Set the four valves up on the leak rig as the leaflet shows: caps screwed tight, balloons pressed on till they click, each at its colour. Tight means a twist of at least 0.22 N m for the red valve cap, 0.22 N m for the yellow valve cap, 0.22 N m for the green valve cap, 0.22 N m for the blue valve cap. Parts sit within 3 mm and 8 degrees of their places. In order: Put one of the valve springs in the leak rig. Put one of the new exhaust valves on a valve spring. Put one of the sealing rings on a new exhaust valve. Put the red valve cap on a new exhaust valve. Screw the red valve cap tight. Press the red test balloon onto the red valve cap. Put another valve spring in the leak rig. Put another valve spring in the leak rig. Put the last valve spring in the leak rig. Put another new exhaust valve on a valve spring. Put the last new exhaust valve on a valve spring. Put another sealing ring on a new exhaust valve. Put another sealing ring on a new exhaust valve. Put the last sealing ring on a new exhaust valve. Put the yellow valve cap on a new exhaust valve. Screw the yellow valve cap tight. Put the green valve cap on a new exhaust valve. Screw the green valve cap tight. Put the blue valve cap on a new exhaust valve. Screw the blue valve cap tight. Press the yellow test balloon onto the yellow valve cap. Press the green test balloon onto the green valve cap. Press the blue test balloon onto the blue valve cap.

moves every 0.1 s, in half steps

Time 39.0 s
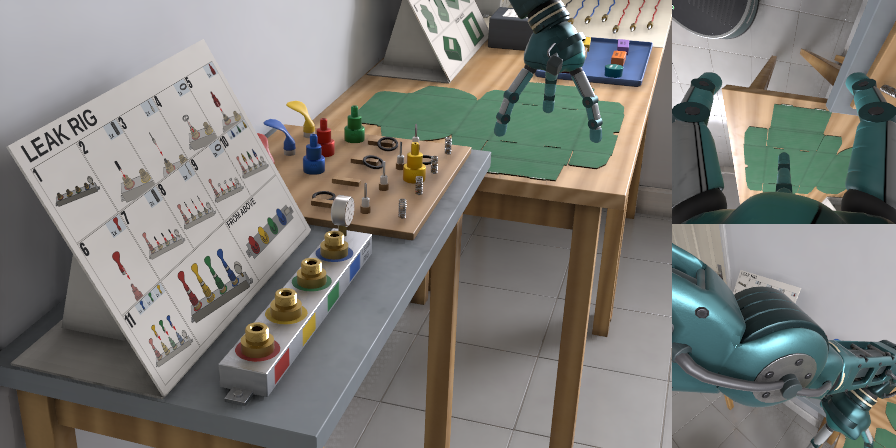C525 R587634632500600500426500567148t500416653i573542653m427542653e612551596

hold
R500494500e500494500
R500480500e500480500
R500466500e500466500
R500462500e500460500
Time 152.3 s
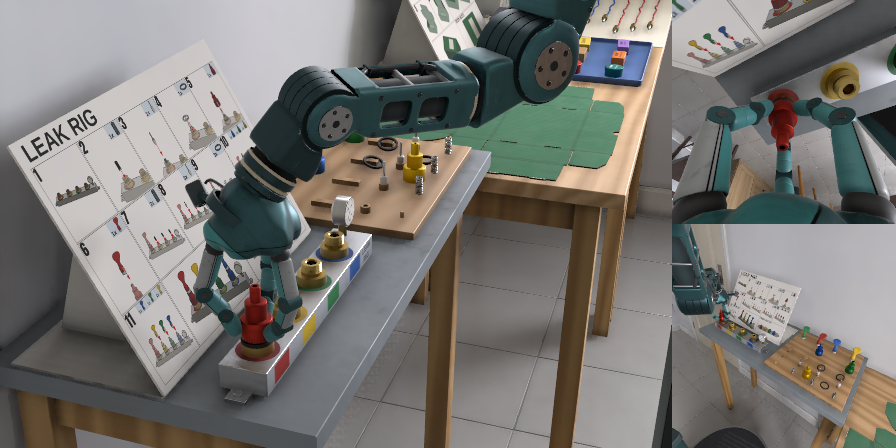C525 R480635484500600500597500526028t500477652i518511652m480512652e554575522

hold
R500498500
hold
R498496499
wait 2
R500496500500528500500
R500498500500556500500
R498498499500570500500
R498496499500570500500
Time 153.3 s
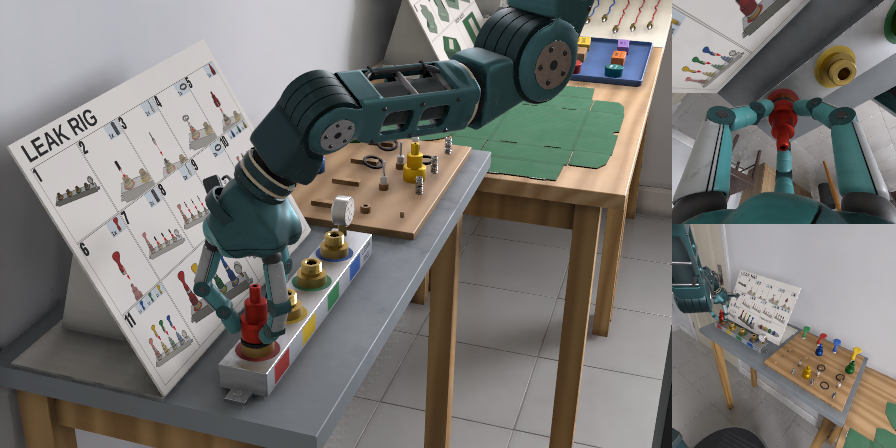C525 R480635484500600500600500502028t500477652i518511652m480512652e552574519

R498496499500572500500t500518492i480488488m522486488
R498496499502572501500t500520491i477486486m524485486
R497496501503572499500t500522489i475485483m526484483
R497496501501570498500m526483483
R497496501500570500500m526483484
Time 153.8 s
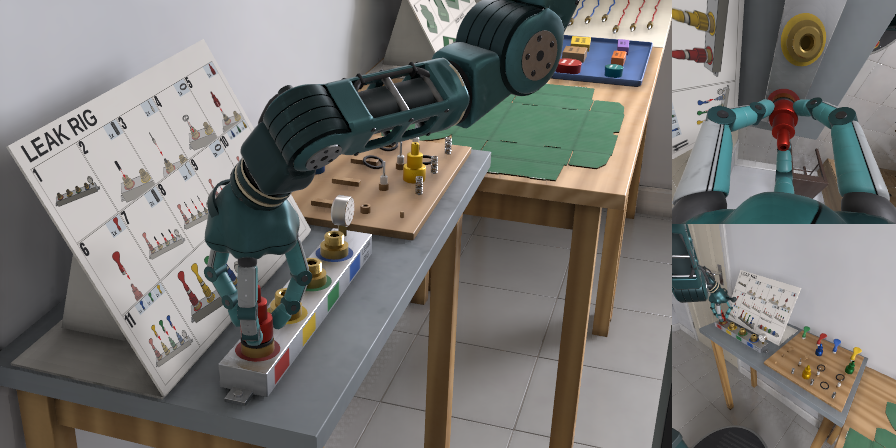C525 R480635483500600500578500438028t500478652i518511652m480511652e546569512

R497496501500570500500m526484484
R497496501500570500500
R497496501501572498500
R497496501501572498500
R497496503501566498500
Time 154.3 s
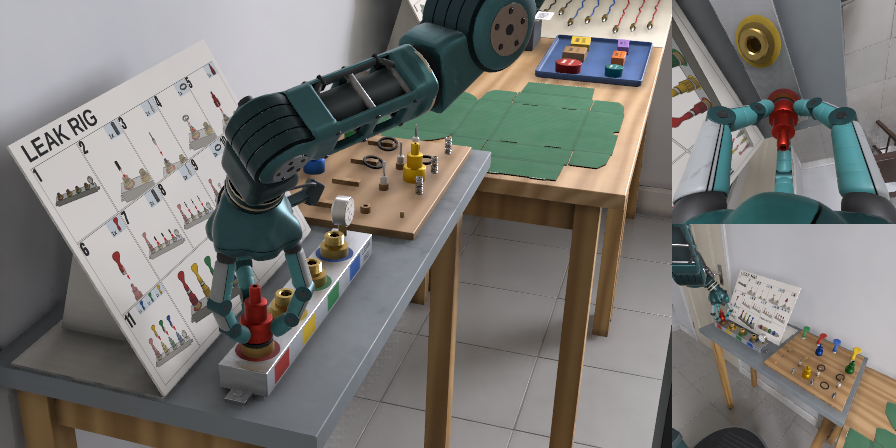C525 R480635483499600500528500404028t500478652i518511652m480511652e536559504

R497496503501544498500
hold
hold
hold
R497496503498500499500t500511495i486492493m514491493
Rt500499500i499500500m501500500
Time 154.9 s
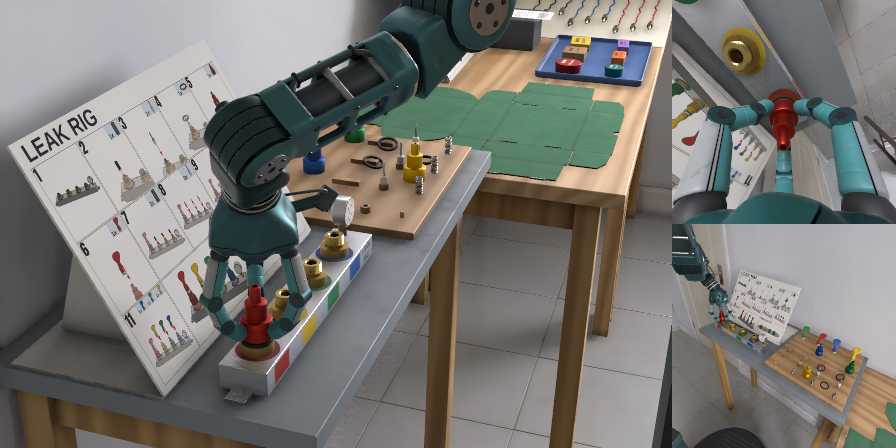C525 R480635483500600500509500400028t500478652i519511652m480511652e531555502

Ri501500500m499500500
Rt500499500i501500500m499501500
R499500502t500498500i500500499m498501500
Rt500497500i500500499m498501500
Rt500495500i503502499m496502500
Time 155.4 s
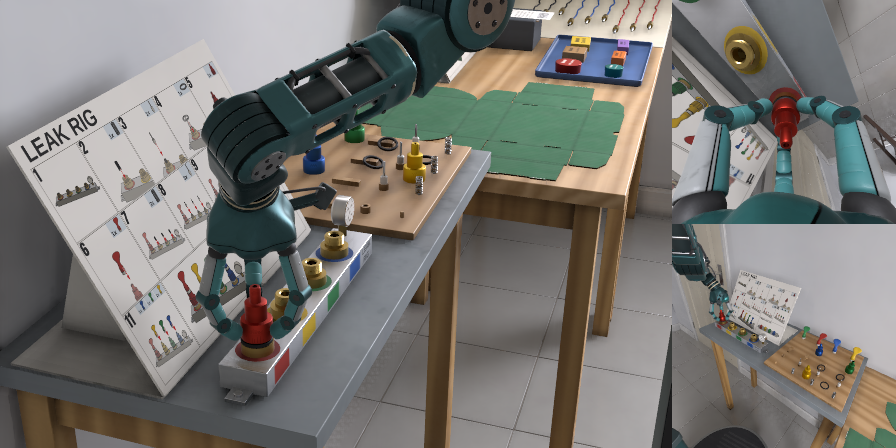C525 R479635484500600500509500400034t500475652i523513653m478513653e531555502

Rt500496500i504502499
Rt500497500
hold
Ri500500501
hold
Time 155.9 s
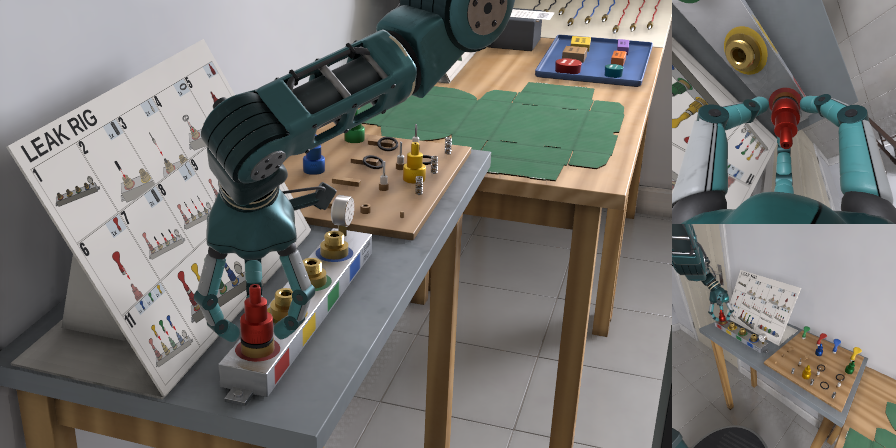C525 R479635484500600500509500400043t500471652i527515653m475515653e531555502

R500500500500480500500i499500500
R500500500500442500500
R502500501500412500500
R504500502500402500500
R501500503499402502500
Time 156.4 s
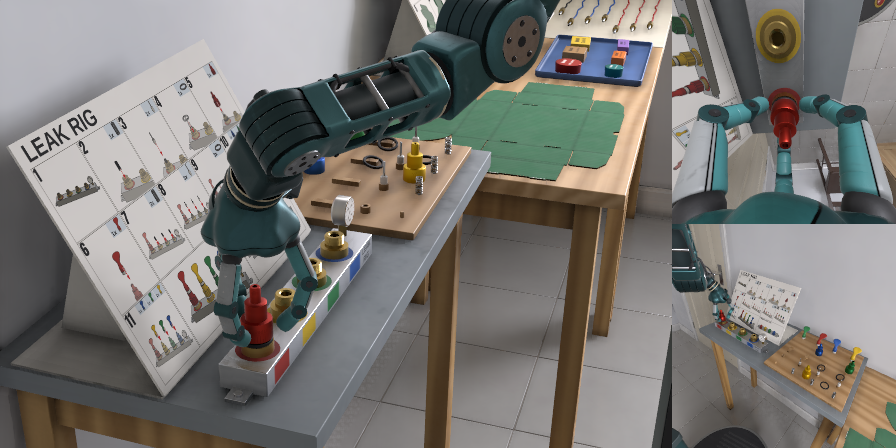C525 R480635483501600500564499423042t500471652i526515652m475515653e541564508

R501500503499402502500
R499500502500402500500
R499500502500402500500
R500500500500402500500
R501502503499402502500
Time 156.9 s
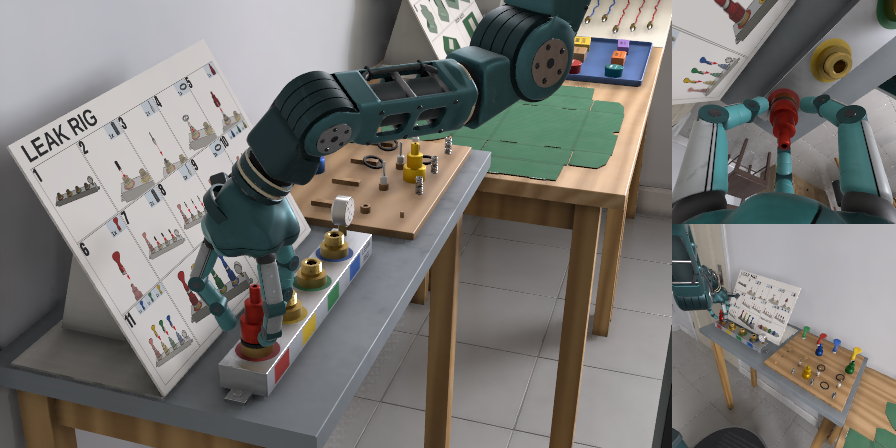C525 R479635483501600500600499499042t500471652i526515652m475515653e551573518

R499500502499422502500
R499500502499458502500
hold
hold
hold
